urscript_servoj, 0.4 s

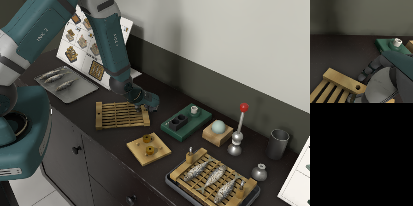R joints -34 45 125 -26 44, 450 305 868, -13 42 -90, 99 -1 -14, 21, tips 15 22 125, 15 72 126, 6 44 74. Torso joints 708. Base. Camera 343 -625 1597, 12 79 -60, 99 -15 1
servoj([-0.5941, 0.7773, 2.1824, -0.4579, 0.7754])
rq_move(200)
set_thumb([0.015, 0.022, 0.125])
set_index([0.015, 0.072, 0.126])
set_middle([0.006, 0.044, 0.074])
set_torso([0.708])
set_base([0.000, 0.000, 0.0000])

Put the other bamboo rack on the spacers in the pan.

servoj([-0.5941, 0.7793, 2.1822, -0.4604, 0.7762])
rq_move(223)
set_thumb([0.015, 0.028, 0.125])
set_index([0.015, 0.067, 0.125])
set_base([0.000, 0.000, 0.0002])
